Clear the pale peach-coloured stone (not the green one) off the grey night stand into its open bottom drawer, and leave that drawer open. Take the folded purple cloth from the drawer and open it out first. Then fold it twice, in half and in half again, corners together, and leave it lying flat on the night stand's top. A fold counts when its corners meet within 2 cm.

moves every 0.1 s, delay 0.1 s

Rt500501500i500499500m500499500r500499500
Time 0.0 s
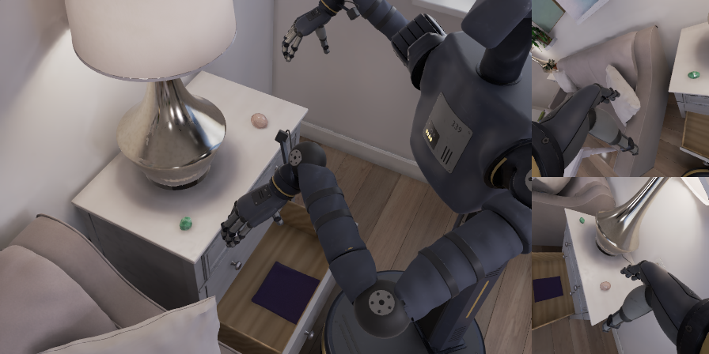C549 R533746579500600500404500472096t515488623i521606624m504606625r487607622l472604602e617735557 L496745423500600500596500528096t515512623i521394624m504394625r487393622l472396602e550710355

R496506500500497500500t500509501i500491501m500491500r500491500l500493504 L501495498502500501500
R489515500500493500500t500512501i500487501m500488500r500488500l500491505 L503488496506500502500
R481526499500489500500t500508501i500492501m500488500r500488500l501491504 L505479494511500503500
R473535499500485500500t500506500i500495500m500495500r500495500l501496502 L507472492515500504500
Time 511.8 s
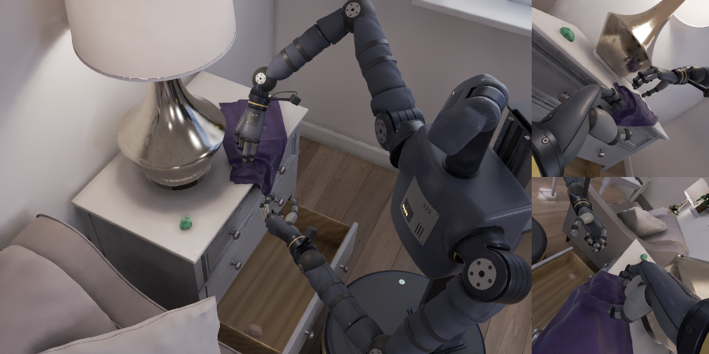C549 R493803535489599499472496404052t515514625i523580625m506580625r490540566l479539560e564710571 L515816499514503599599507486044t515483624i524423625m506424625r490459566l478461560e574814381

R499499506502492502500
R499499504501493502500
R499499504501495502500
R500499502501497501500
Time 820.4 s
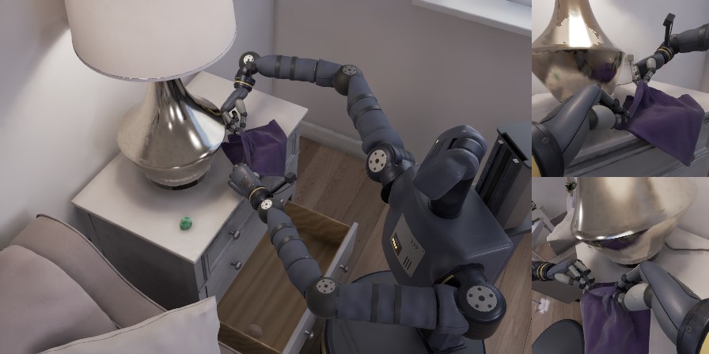C549 R483803556534563430407513467000t518543623i525552626m506546624r489541561l478542551e566771580 L489813525499563578575552459000t514458626i525452625m506448627r490457556l478458551e537788404

Rr498500507
Rr499501507
Rr499502507
Rr500502507
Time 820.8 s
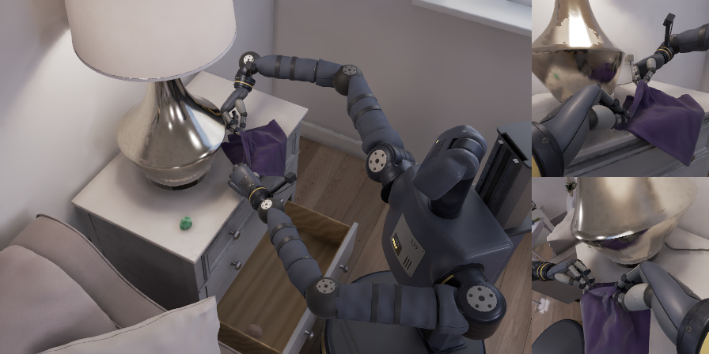C549 R483803556534563430407513467000t518543623i525552626m506546624r488541570l478542551e566771580 L489813525499563578575552459000t514458626i525452625m506448627r490457556l478458551e537788404

Rr500503507
Rr500503507
Rr500504507
Rr500504507
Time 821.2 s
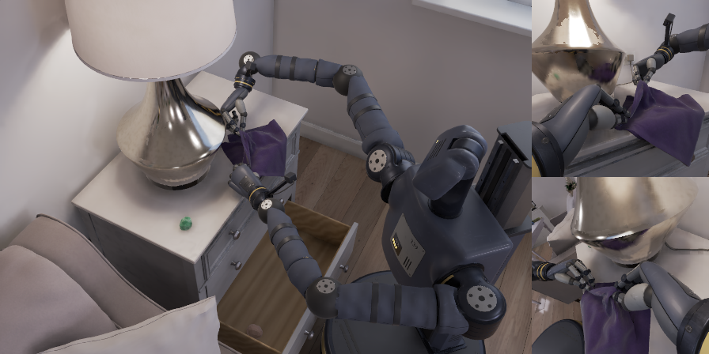C549 R483803556534563430407513467000t518543623i525552626m506546624r488544579l478542551e566771580 L489813525499563578575552459000t514458626i525452625m506448627r490457556l478458551e537788404

Rr500505507
Rr500505507
Rr500506507
Rr499506507
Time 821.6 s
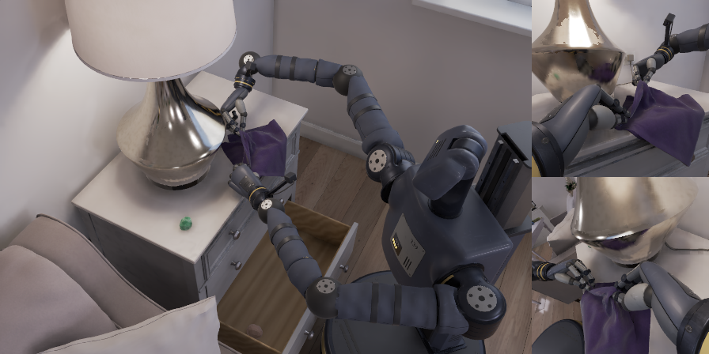C549 R483803556534563430407513467000t518543623i525552626m506546624r488550589l478542551e566771580 L489813525499563578575552459000t514458626i525452625m506448627r490457556l478458551e537788404

Rr500507506
Rr500508506
Rr501508506
Rr500509505
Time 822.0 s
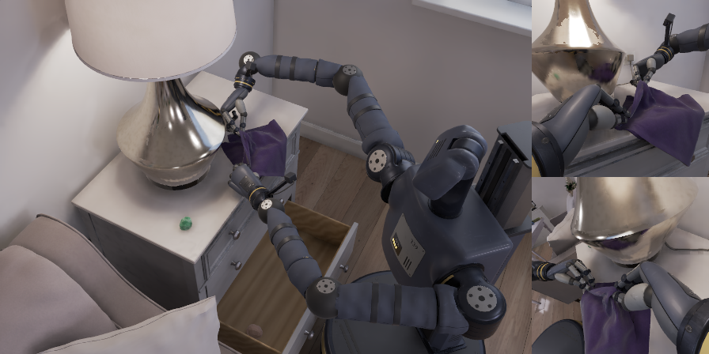C549 R483803556534563430407513467000t518543623i525552626m506546624r488559597l478542551e566771580 L489813525499563578575552459000t514458626i525452625m506448627r490457556l478458551e537788404

Rr500509505
Rr500507504
Rr500505504
Rr500504503
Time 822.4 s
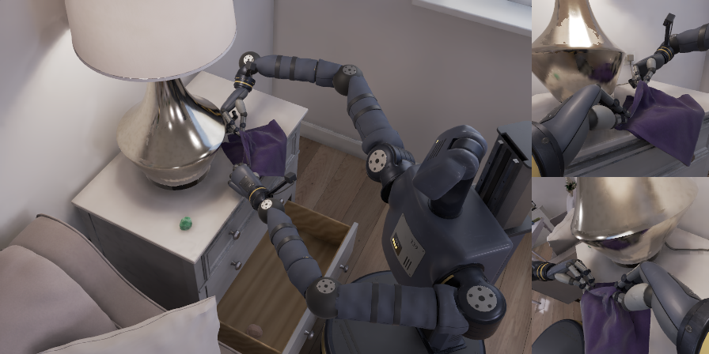C549 R483803556534563430407513467000t518543623i525552626m506546624r488570604l478542551e566771580 L489813525499563578575552459000t514458626i525452625m506448627r490457556l478458551e537788404

Rr500503503
Rr500503503
Rr500503503
Rr500503503
Rr500503503
Rr500503503
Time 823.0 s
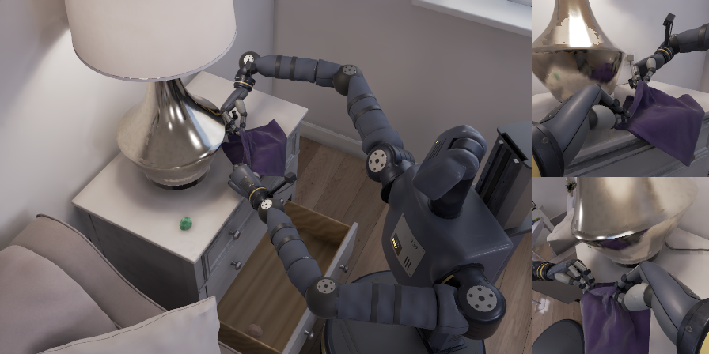C549 R483803556534563430407513467000t518543623i525552626m506546624r488577611l478542551e566771580 L489813525499563578575552459000t514458626i525452625m506448627r490457556l478458551e537788404

Rr500503503
Rr500503503
Rr500504502
Rr500504502
Rr500504502
Rr500504502
Rr500504502
Rr500504502
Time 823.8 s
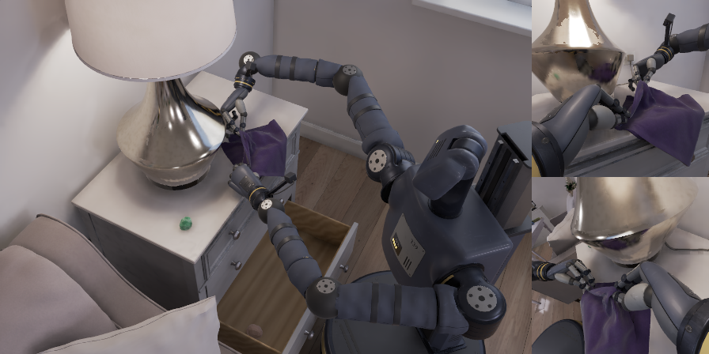C549 R483803556534563430407513467000t518543623i525552626m506546624r488587618l478542551e566771580 L489813525499563578575552459000t514458626i525452625m506448627r490457556l478458551e537788404

Rr500504502
Rr500504501
Rr500504501
Rr500504501
Rr500504501
Rr500504501
Rr500504501
Rr500504501
Rr500504500
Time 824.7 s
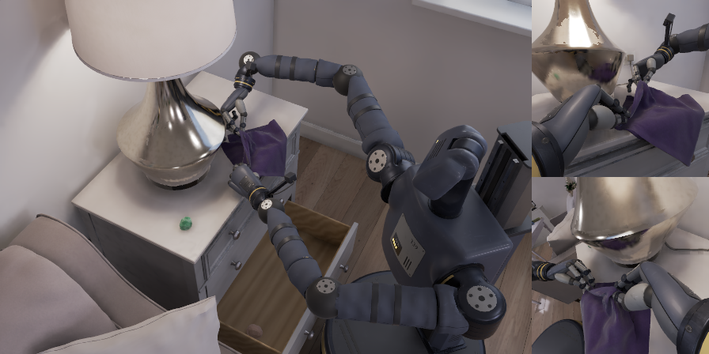C549 R483803556534563430407513467000t518543623i525552626m506546624r488600622l478542551e566771580 L489813525499563578575552459000t514458626i525452625m506448627r490457556l478458551e537788404

Rr500503500
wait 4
R498498497
R495499493501501501500
R493500491
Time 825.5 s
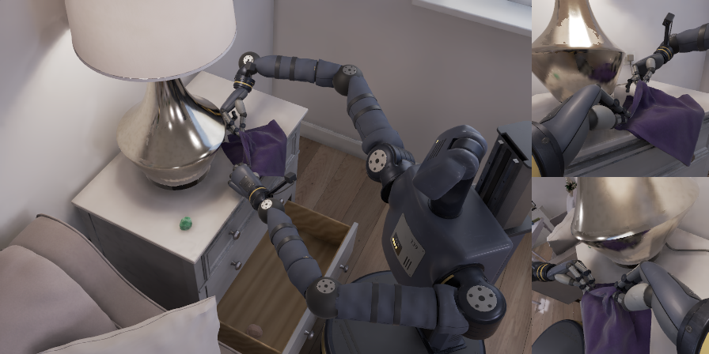C549 R483803555533563430406513467000t518543623i525552626m506546624r488603622l478542551e565771580 L489813525499563578575552459000t514458626i525452625m506448627r490457556l478458551e537788404

R492502491500500501500
R493506492
R496508493
R499509494
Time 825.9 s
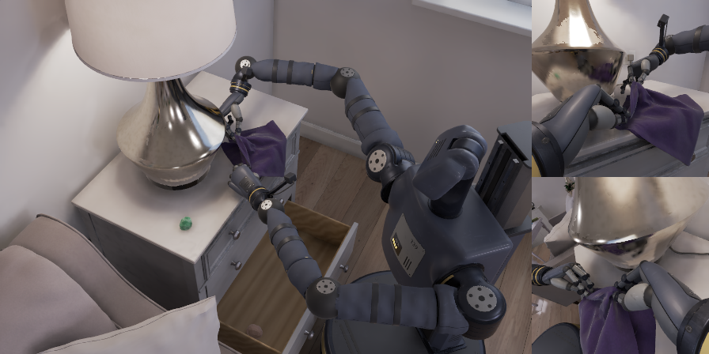C549 R480805551532564430406512467000t518543623i525552626m506546624r488603622l478542551e564774579 L489814525499563578575552459000t514458626i525452625m506448627r490457556l478458551e537788404

R501509496
R501507498
R501505499
hold
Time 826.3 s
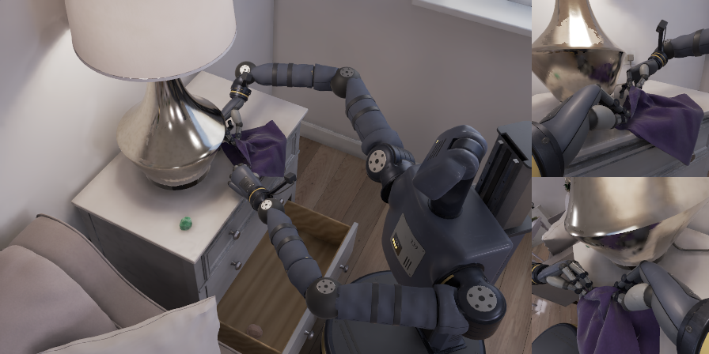C549 R480808550532564430406512467000t518543623i525552626m506546624r488603622l478542551e564773579 L489813525499563578575552459000t514458626i525452625m506448627r490457556l478458551e537788404

hold
hold
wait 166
R503500500 L501501500
R505501501500500499500
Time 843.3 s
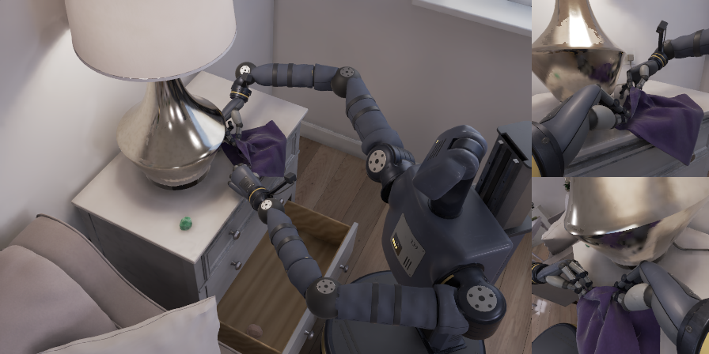C549 R480808550532564430406512467000t518543623i525552626m506546624r488603622l478542551e564773579 L489814525499563578575552459000t514458626i525452625m506448627r490457556l478458551e537788404

R507501501 L500501500
R507501502
R507500503
R507500502 L500502500
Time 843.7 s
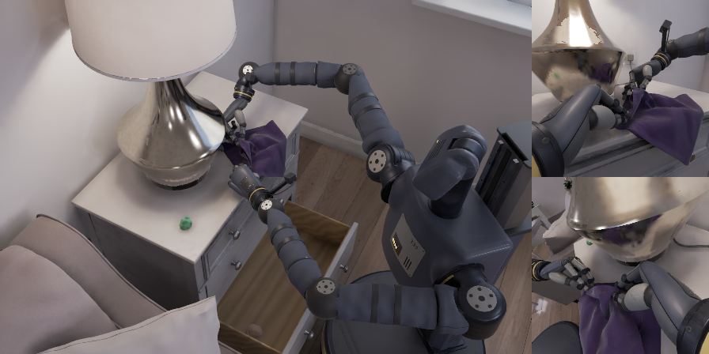C549 R483809551533563430406513467000t518543623i525552626m506546624r488603622l478542551e566770580 L489814525499563578575552459000t514458626i525452625m506448627r490457556l478458551e537788404

R506500502
R505499501
R503500501
hold
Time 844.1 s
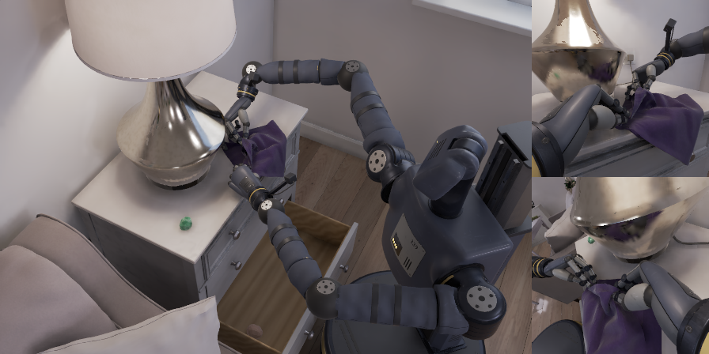C549 R485809551533563430406513467000t518543623i525552626m506546624r488603622l478542551e568767580 L489814525499563578575552459000t514458626i525452625m506448627r490457556l478458551e537789404

hold
R500500500
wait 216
R500501500
R500502500
hold
R500502500
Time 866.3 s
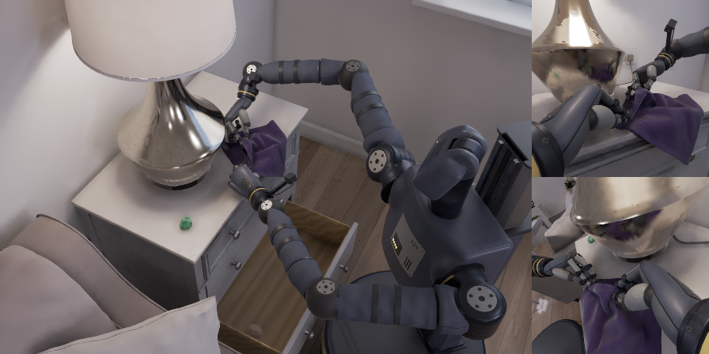C549 R486809551533563430406513467000t518543623i526552626m506546624r488603622l478542551e569767580 L489814525499563578575552459000t514458626i525452625m506448627r490457556l478458551e537789404

Rr499500500
R500502500500500500500
Rr497501500
hold
Rr496501501
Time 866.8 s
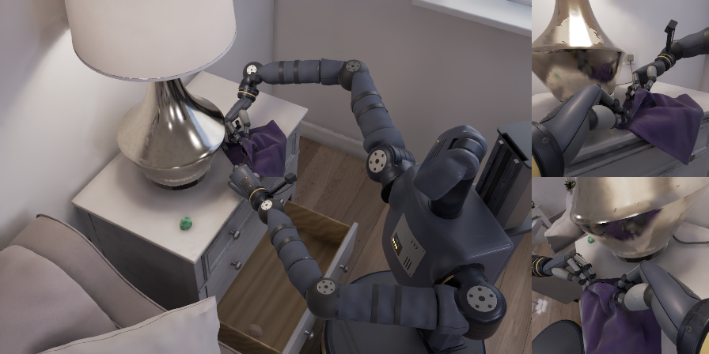C549 R486809551532564430406512467000t518543623i526552626m506546624r488603622l478542551e569767580 L489814525499563578575552459000t514458626i525452625m506448627r490457556l478458551e537789404

Rr496502501
Rr495502500
hold
Rr496503498
R500503500500500499500r497503498
Rr498503497
Rr499503498
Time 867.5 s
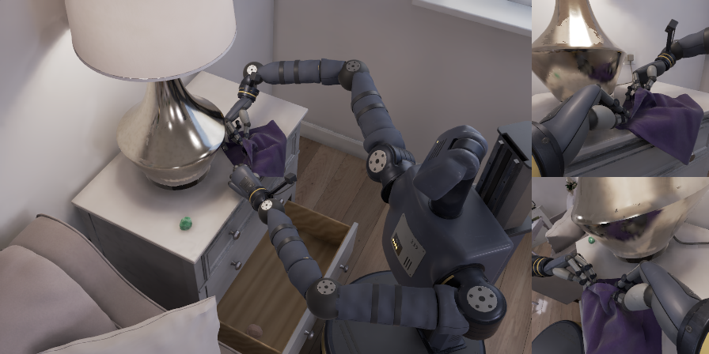C549 R486809551532563430406511467000t518543623i526552626m506546624r487603621l478542551e569767580 L489814525499563578575552459000t514458626i525452625m506448627r490457556l478458551e537789404

Rr500503499
Rr501500502
Rr501496503
Rr500495503
Rr499494503
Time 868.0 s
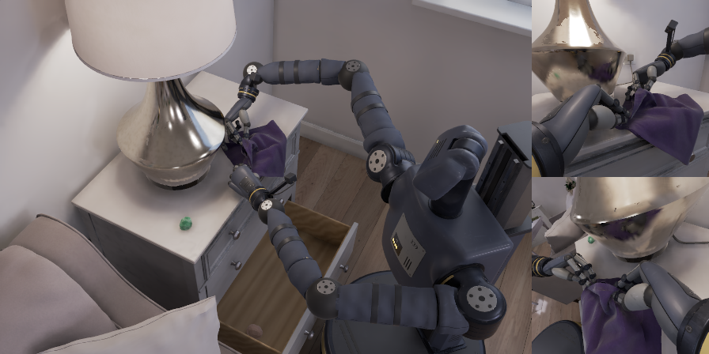C549 R486809551532563430406511467000t518543623i526552626m506546624r489603622l478542551e569767580 L489814525499563578575552459000t514458626i525452625m506448627r490457556l478458551e537789404

hold
Rr497496501
Rr496498499
Rr494502498
R500502500r494505497
Rr494505497
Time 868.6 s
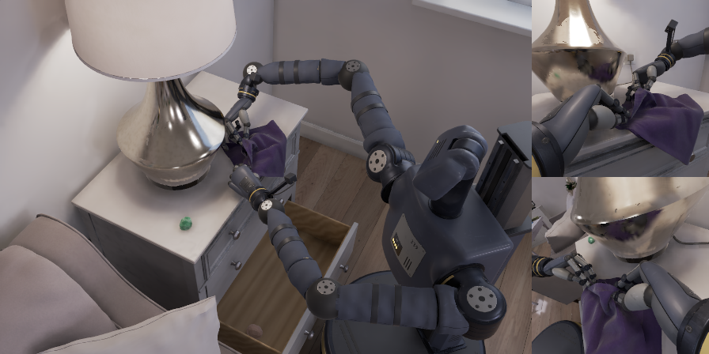C549 R486809551532563430406511467000t518543623i526552626m506546624r487601622l478542551e569767580 L489814525499563578575552459000t514458626i525452625m506448627r490457556l478458551e537789404

Rr496506497
Rr497506499
Rr500503501
Rr502497503
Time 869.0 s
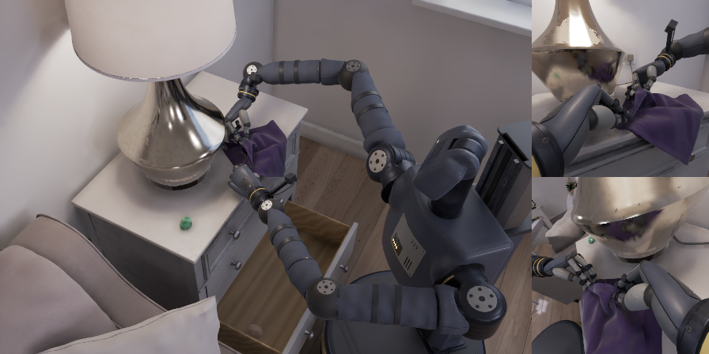C549 R486809551532563430406511467000t518543623i526552626m506546624r486604620l478542551e569767580 L489814525499563578575552459000t514458626i525452625m506448627r490457556l478458551e537789404

Rr503495503
Rr502494503
Rr501494502
Rr498496501
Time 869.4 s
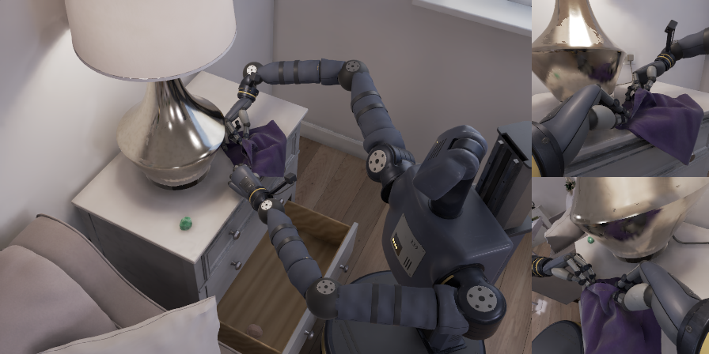C549 R485810551532564430406511467000t518543623i526552626m506546624r490602623l478542551e569767580 L489814525499563578575552459000t514458626i525452625m506448627r490457556l478458551e537789404

Rr496499499
Rr493503497
Rr492505497
Rr492507497
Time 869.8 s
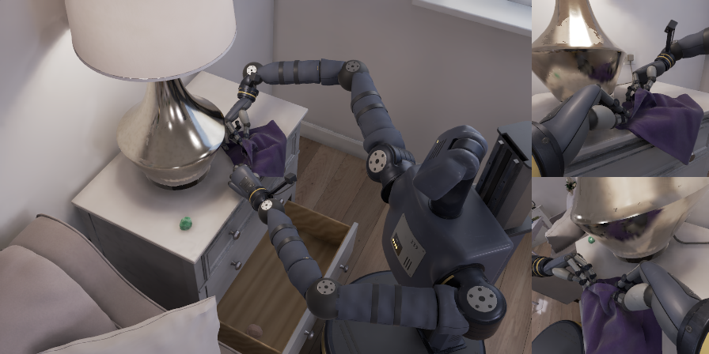C549 R486809551532563430406511467000t518543623i526552626m506546624r488601621l478542551e569767580 L489814525499563578575552459000t514458626i525452625m506448627r490457556l478458551e537789404

Rr493509497
Rr495508499
Rr498503501
Rr501498502
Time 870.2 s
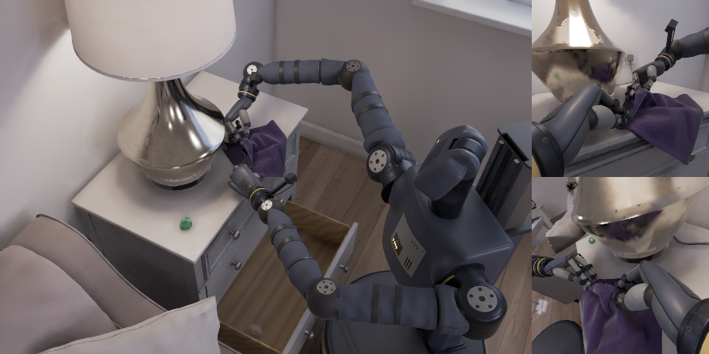C549 R486809551532563430406511467000t518543623i526552626m506546624r485605620l478542551e569767580 L489814525498563578575552459000t514458626i525452625m506448627r490457556l478458551e537789404

Rr503496503
Rr504495503
Rr503494503
Rr500495501
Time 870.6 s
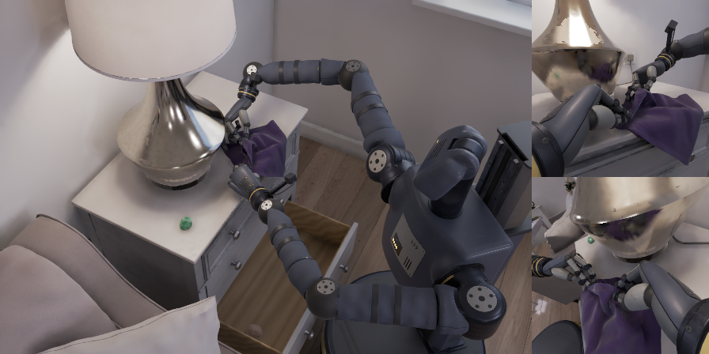C549 R485810551532564430406511467000t518543623i526552626m506546624r490602623l478542551e569767580 L489814525499563578575552459000t514458626i525452625m506448627r490457556l478458551e537789404

Rr497500499
Rr493505497
Rr492505497
Rr492505497
